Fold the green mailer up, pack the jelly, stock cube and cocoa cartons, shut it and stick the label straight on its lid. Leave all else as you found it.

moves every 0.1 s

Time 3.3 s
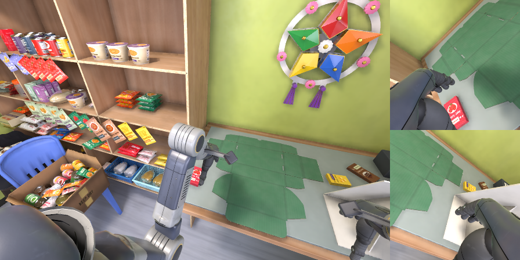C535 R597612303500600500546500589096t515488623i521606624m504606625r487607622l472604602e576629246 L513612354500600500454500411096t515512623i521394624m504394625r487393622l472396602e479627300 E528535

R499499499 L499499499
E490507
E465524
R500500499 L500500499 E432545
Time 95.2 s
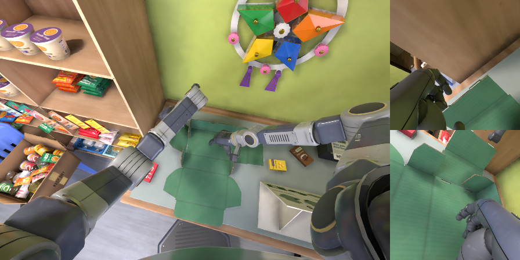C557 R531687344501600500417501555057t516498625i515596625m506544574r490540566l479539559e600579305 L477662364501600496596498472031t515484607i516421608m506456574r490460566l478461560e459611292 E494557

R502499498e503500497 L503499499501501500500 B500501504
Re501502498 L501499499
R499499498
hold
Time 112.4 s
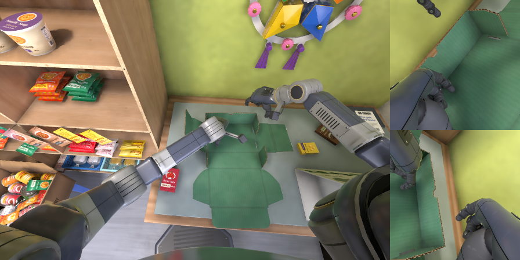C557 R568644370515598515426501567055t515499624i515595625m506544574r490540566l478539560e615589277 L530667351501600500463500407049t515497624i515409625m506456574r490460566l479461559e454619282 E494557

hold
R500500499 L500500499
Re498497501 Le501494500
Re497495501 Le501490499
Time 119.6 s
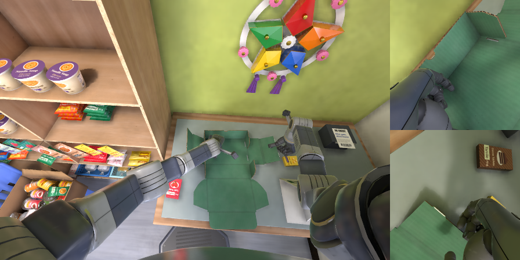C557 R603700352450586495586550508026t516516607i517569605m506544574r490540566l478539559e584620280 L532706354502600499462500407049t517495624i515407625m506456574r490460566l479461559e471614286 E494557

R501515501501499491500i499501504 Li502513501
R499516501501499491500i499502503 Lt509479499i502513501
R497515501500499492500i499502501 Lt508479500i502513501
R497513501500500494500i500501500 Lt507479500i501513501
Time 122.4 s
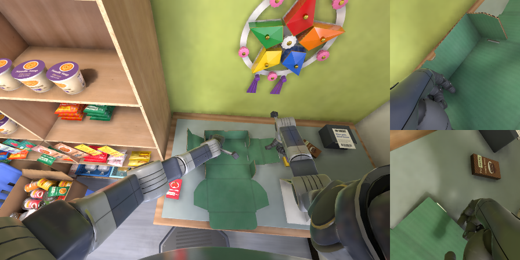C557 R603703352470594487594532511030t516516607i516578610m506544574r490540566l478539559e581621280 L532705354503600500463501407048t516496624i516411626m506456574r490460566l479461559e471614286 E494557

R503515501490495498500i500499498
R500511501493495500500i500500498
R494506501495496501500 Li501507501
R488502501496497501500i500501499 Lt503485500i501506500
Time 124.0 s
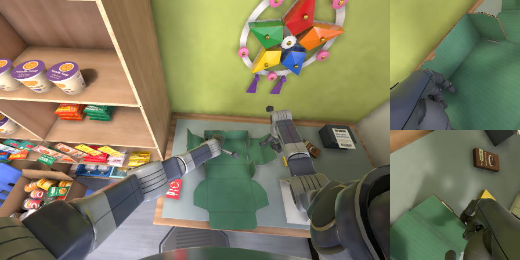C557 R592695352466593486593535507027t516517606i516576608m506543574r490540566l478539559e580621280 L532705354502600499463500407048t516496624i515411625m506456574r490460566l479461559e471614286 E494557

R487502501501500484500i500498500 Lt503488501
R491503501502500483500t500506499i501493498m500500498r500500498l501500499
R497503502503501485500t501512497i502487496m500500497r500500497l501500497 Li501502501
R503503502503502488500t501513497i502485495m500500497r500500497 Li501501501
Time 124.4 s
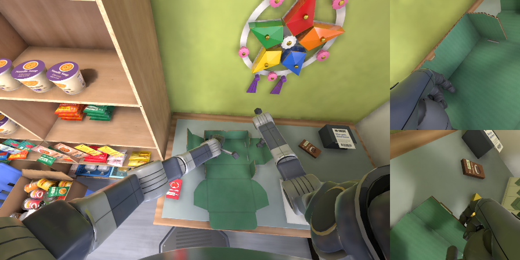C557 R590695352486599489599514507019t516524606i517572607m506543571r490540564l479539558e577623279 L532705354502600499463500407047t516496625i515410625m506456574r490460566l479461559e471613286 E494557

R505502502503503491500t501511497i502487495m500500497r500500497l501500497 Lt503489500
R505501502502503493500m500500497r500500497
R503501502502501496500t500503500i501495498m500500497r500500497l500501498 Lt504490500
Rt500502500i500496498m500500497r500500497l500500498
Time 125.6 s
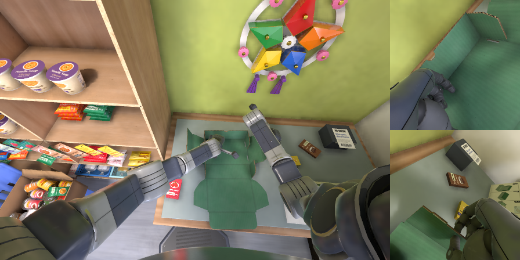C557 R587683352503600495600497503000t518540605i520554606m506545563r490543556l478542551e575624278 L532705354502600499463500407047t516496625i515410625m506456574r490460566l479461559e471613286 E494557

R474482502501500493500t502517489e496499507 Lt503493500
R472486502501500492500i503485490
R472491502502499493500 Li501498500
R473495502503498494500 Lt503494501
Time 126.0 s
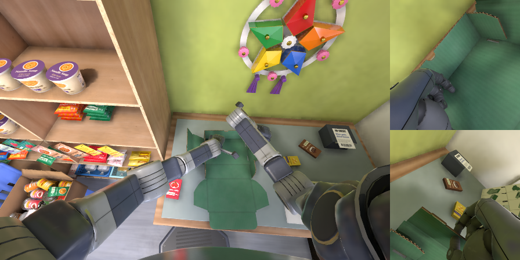C557 R575678352514599498599486504000t518540606i519554607m506545563r490543556l478542551e572624281 L532705354502600499463500407048t516496624i515410625m506456574r490460566l479461559e471614286 E494557

R476497502504498495500
R481499502504499496500
R496500502501500499500 Li501498501
R512500502497501503500
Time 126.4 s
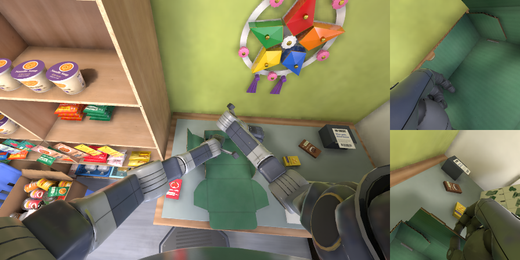C557 R570677353518598501598482505000t518540606i519554607m506545563r490543556l478542551e569624282 L532705354503600499463500407048t516496625i515410625m506456574r490460566l479461559e472614286 E494557

R523501502496502506500 Lt503495501i501497501
R528503502496502508500t502514491i503487492 Li501497500
R524505501497501508500t501506497i501495497
R518506501498500506500t500499500i500501500e509499496 Lt503496500i501496499
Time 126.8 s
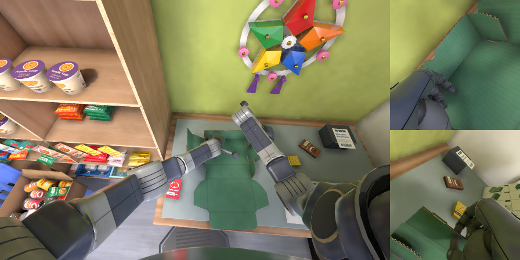C557 R580679353507600496600493503000t517540606i519554607m506545563r490543556l478542551e572624280 L532705354503600499463500407048t515496625i515411626m506456574r490460566l479461559e471614286 E494557

R514507501498500505500t500498500i500502500
R513505501499500505500t500499500i500501500 Lt503496500
R512500501500499504500t500499500i500501500 Li501496500
R510493501500497502500t500497500i499503500 Lt503497501
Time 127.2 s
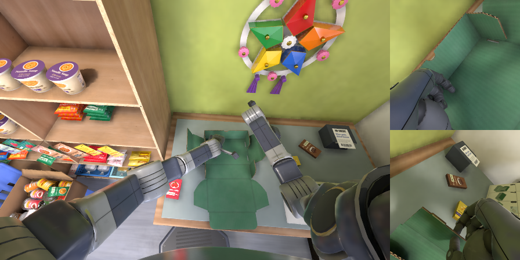C557 R585679352501600495600499505000t517538606i519556607m506545563r490543556l478542551e575624278 L532705354503600500463501407048t516496624i515410625m506456574r490460566l479461559e471614286 E494557

R507488501501495501500t500488500i499511500m500499505r500499502l500499501
R505486501501495501500t499482501i498519500m500498507r500498506l501498505 Li501495500
R503490501t498484502i498518500m500498508r500499505l500498504
R501497501500499500500t499490501m500500506r500499503l501499506
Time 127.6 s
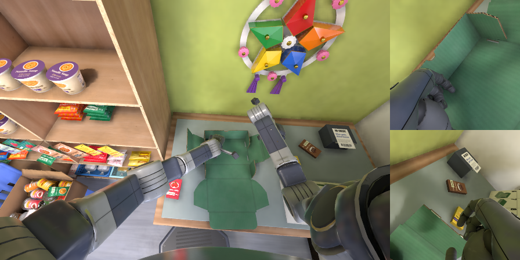C557 R587674352500600496599501510025t516520608i517576607m506543571r490541561l478540555e576625275 L532705354502600499463500407048t516496624i515410625m506456574r490460566l479461559e471614286 E494557

Rt498494500r500498504
Rm500501502l501499504 Lt502498501i501494500
Rt500498499m500500501l500500502
Rr500500502l500500501
R501501502t501500500r500501501 Lt502499500
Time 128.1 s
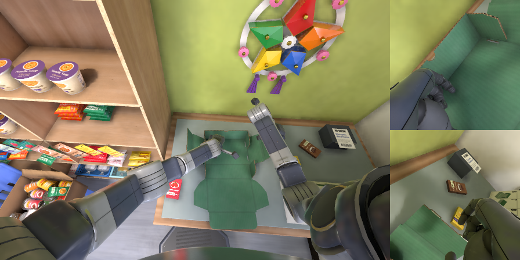C557 R587674352500600496599500510030t516516607i516578607m506544574r490539565l479539560e576625275 L532705354503600500463501407048t515496625i515411626m506456574r490460566l479461559e471614286 E494557

R501502504r500501501 Li501493499
hold
hold
R501501502 Li501493499
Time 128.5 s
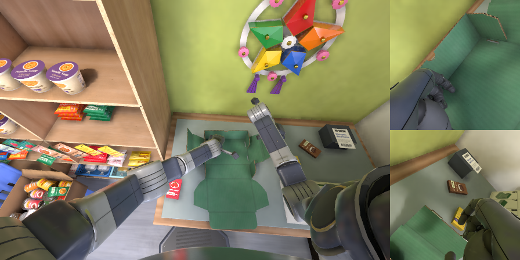C557 R587674353500600496599500510030t516516607i516578607m506544574r490540566l479539560e576625276 L532705354503600500463501407048t515496624i515410626m506456574r490460566l479461559e471614286 E494557

Lt503499501
Lt503501501i501492499
L491514494t502503501i500495499
L490509494
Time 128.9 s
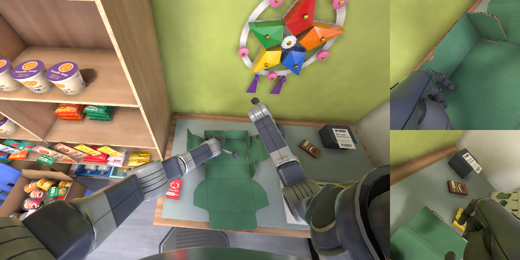C557 R587675353500600496599500510030t516516607i516578607m506544574r490540566l479539560e576624275 L532705353502600498463499407051t515496624i516405625m506456574r490460566l479461559e471614285 E494557

L491503494t502507500i500498500
L492495495t501509499i499503501
L495488496t500511499i499503501
L498483498t498503500
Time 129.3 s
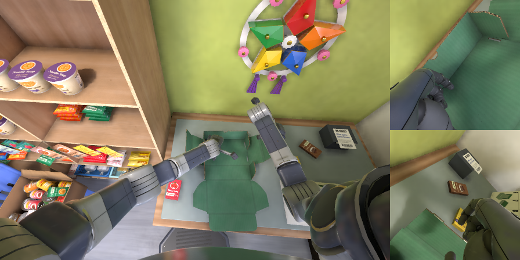C557 R587675352500600496599501510030t516516607i516578607m506544574r490540566l479539560e576624273 L530703351501600499463499407059t517504624i515403625m506456574r490460566l479461559e464617282 E494557

L498488498t498499500
Lt498497500
hold
L500500499
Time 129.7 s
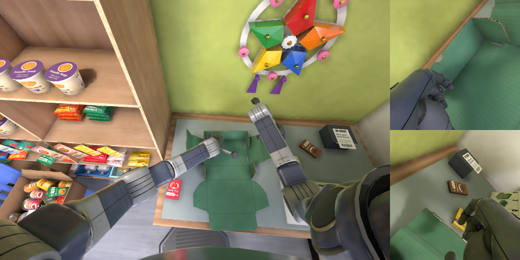C557 R587675352500600496599501510030t516516607i516578607m506544574r490540566l479539560e576625274 L529700351501600500463500407058t515502625i515404625m506456574r490460566l479461559e462618282 E494557

hold
hold
hold
L498499497
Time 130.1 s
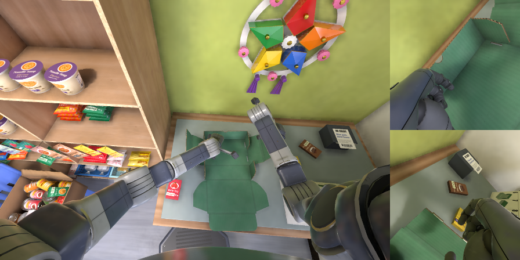C557 R587675352500600496599500510030t516516607i516578607m506544574r490540566l479539560e576625274 L530700351501600500463500407057t515502624i515404625m506456574r490460566l479461559e462618282 E494557

L498499497
L498499498
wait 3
Lt500501500i500499500
Lt500504500i500495500
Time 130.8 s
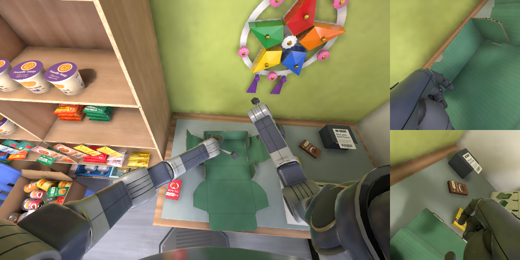C557 R587675352500600496599501510030t516516607i516578607m506544574r490540566l479539560e576625274 L529700350501600499463500407059t515503624i515403625m506456574r490460566l479461559e461619281 E494557

Lt500508499i500493499
Lt500508499i500493499
hold
hold
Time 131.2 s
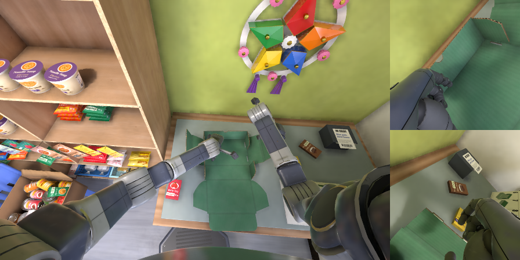C557 R587675352500600496599501510030t516516607i516578607m506544574r490540566l479539560e576625274 L529700351501600499463500407071t515512623i515395624m506456574r490460566l479461559e461619281 E494557

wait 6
Rt500499502i499502504
Rt501493511i498510513
Rt502484516i498520516
Rt497477512i500519511
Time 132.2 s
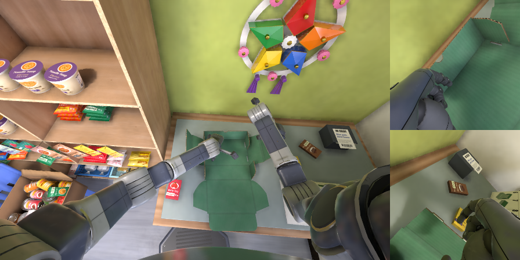C557 R587675352500600496599501510045t517508619i514591621m506544574r490540566l479539560e576625274 L529700351501600499463500407072t515512623i515394623m506456574r490460566l479461559e461619281 E494557

Rt500481505i502514503
Rt500489500i502506499
Rt500496499
Ri500502499
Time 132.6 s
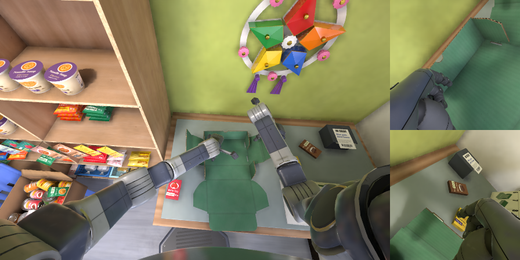C557 R587675352500600496599501510069t516488623i516602625m506544574r490540566l479539560e576625274 L529700351501600499463500407072t515512623i515394623m506456574r490460566l479461559e461619281 E494557

hold
hold
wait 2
R498499499
R495499500 L496499499500499500500 B501500497
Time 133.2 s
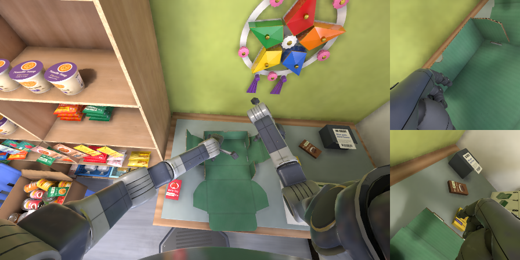C557 R587675352500600496599501510070t515488623i516602625m506544574r490540566l479539560e576625274 L529700351501600500463500407072t515512623i515394623m506456574r490460566l479461559e461619281 E494557

R492499502500498500500 L492499499500498500500 B501500492
R489499505500497500500 L488500499500498500500 B501500488
R486499506501497500500 L485500499500497500500 B502500485
R483499506501497500500 L484499499500496500500 B503499482
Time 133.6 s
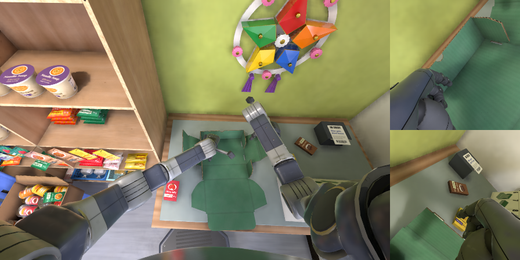C557 R582675355500600496599500514070t515488623i516602625m506544574r490540566l479539560e575624276 L524700351501600499467500405072t515512623i515394623m506456574r490460566l479461559e457620279 E494557

R482500507500496500500 L483499500500496500500 B503499480
R482500507500496500500 L482500499500496500500 B502500480
R482499506500496500500 L483500498500496500500 B502500481
R482498505500496500500 L483499497500497500500 B503500482
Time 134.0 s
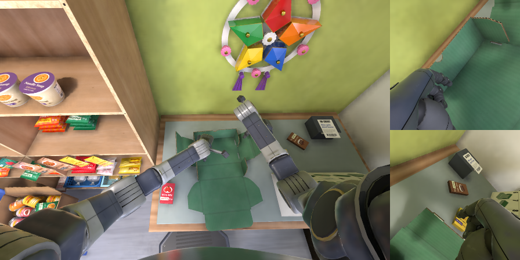C557 R574675358501600496598500521070t515488623i516602625m506544574r490540566l479539560e573623280 L517700350501600499473500404072t515512623i515394623m506456574r490460566l479461559e453623275 E494557

R484498504500497500500 L485499498500497500500 B503500484
R487500503500498500500e500496508 L488500499500497500500 B502500487
R491500502500498500500 L492500499 B501500490
R496499500 L496499498
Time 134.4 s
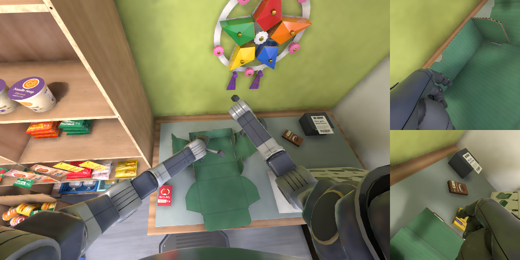C557 R569675360501600496597500524070t515488623i516602625m506544574r490540566l479539560e573622282 L512700350501600499476500403072t515512623i515394623m506456574r490460566l479461559e450624273 E494557

hold
hold
R499499499
hold
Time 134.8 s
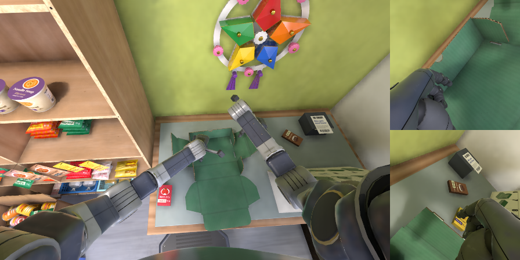C557 R569675360501600496597500524070t515488623i516602625m506544574r490540566l479539560e573622283 L512700350501600499476500403072t515512623i515394623m506456574r490460566l479461559e450625273 E494557

hold
hold
hold
hold
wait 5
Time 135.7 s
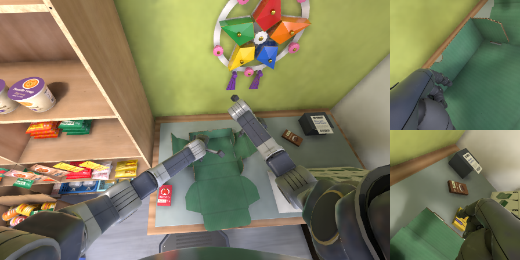C557 R569675360501600496597500524070t515488623i516603625m506544574r490540566l479539560e573622282 L512700350501600499476500403072t515512623i515394623m506456574r490460566l479461559e450625273 E494557

hold
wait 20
R497498499500494500500 L496491499
R494496498500486500500i500502499 L493482498
R489496497500477500500 L490472497
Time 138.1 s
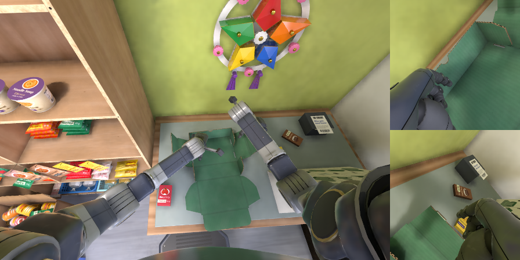C557 R568674360501600496593501538069t515488623i516601625m506544574r490540566l479539560e574623280 L510695350501600499476500403072t515512623i515394623m506456574r490460566l479461559e448625271 E494557

R484497497500470501500t500502501i500501500 L487464496t500498501i500502501
R480498497501466501500e505507475 L485458496t500499500i500501501
R476500497501464501500t500504501i499500500 L484456496t500497501i500503501
R474503498500464501500 L483456495t500498501
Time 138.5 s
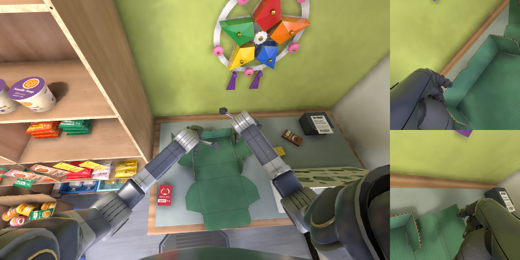C557 R560674359502600497566501575068t515491624i515602625m506544574r490540566l479539560e575626269 L505679349502600500476500403069t515511623i515396624m506456574r490460566l479461559e444628266 E494557

R472506498500464501500t500504501i500497501 L483455495499502500500t500495501i500503501
R470508497501464501500t500508502i500493502l500500499e504502485 L483455494499506499500t500495501i500502500
R469509497501463501500t500504500i500498500l501500500e509498492 L482455492499511498500t500487503i500510502m500500497r500499498l500500498
R469511497500463501500t500505501i500497501e513495500 L482456489498517498500t500496500i500501500m499500500r499500500l500500501
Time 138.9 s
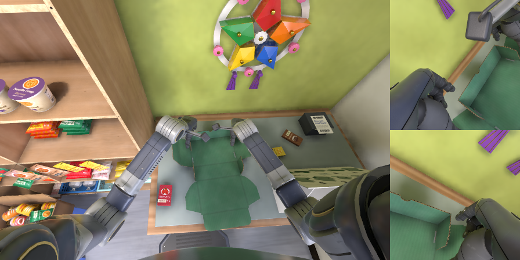C557 R545678359502600498509502600057t515498625i515595627m506544574r490540566l479539559e577627263 L497656346504600499464500407052t515500626i515410628m506456573r490459565l479461558e441629262 E494557

R469513496500464501500t500513502i500489502m500500497r500500497l500500498e518492509 L483459486497521497500t500495499i500500498m500500501r500500501l500500501
R468515496500464501500t500500499i500502498m500500501r500500501l499500500e523487518 L485467483497525496500t500496498i500500497
R469516497500464501500m500500501r500500501l500500501 L488478480497528495500t500493499i500503498
R470517497500463501500t500494498 L494494476497530495500t500492499i500508499
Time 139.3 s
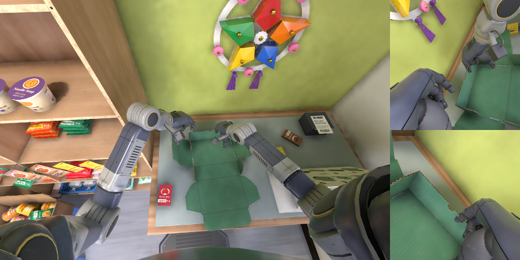C557 R531685358502600499455502589053t515500625i515592627m506544574r490540566l479539560e586622270 L491644338508599493432500427045t515494624i515411625m506456575r490460566l479461560e437628263 E494557

R471518497500464501500t500501499i500501498 L499509474497530495500t500493500i500507500m500500499r500500499l500500499
R475517497500465501500t500504500i500503499 L503523476497526496500t500498500i500503500m500500499r499500500l501500500
R478516498500466501500t499501500i500507498 L507533478497522496500t500496500i500505500m500501500r499500500l501500500
R480516499500468501500t499501500i500500499 L509537480498519497500i500505500m500500501
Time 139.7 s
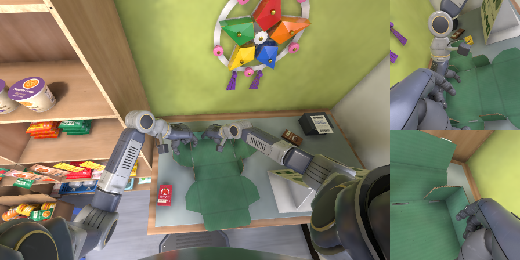C557 R521693357502600500416502555054t515502624i515598626m506544574r490540566l479539560e589612287 L493655328510598486410503457036t515488624i515418625m506457574r490460566l479461560e436629259 E494557

R481515499500469501500 L510537482498516497500i500505500
R484513499500471502500t500501500 L510538484498514497500t500496500i500504500r501500500
R488511498500474502500t500502500i500499500 L511541484499513498500
R492513498500480501500t501515500i501486501m500500498r500500498l500500498 L511540485500511498500t500496500i500505500m500500499e499499502
